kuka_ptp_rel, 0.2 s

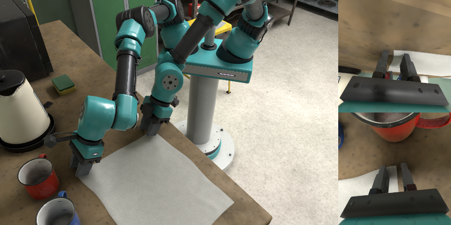R joints -6 69 47 -49 52 -115, 918 -243 20, 38 -27 -88, -59 -81 -1, 29. L joints -26 54 96 -53 16 35, 717 -96 21, 40 -27 -88, 59 81 2, 30. Camera 1313 131 679, -71 -19 -68, -26 97 0

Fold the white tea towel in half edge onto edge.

R: PTP_REL {A1 0.08, A2 0.04, A3 0.00, A4 -0.02, A5 -0.08, A6 -0.03}
L: PTP_REL {A1 0.00, A2 0.18, A3 -0.10, A4 -0.22, A5 -0.05, A6 0.23}
